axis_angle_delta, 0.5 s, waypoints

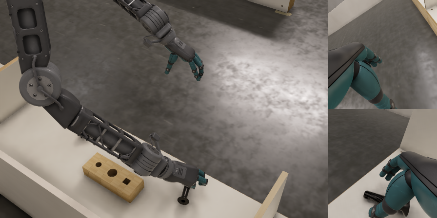R 426 -344 53, 7 38 -92, 98 -17 0, 70, tips 15 4 125, 24 88 126, 6 89 125, -10 40 66. L 388 11 184, 0 -3 -100, -98 22 -1, 96, tips 15 12 123, 21 -106 124, 4 -106 125, -13 -107 122. Camera 445 -1125 1151, -8 70 -71, 100 9 -3

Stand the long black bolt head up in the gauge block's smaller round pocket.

right position: 0.0 -0.1 -0.1; rotation: -0.94 -0.10 0.33 0.3; gripper: 6.3; thumb: 0.0 0.5 -0.1; index: 0.0 -0.4 -0.1; middle: 0.0 -0.4 0.0; ring: 0.0 0.0 0.0
left position: 0.0 -0.1 0.0; rotation: -0.86 0.00 -0.51 0.1
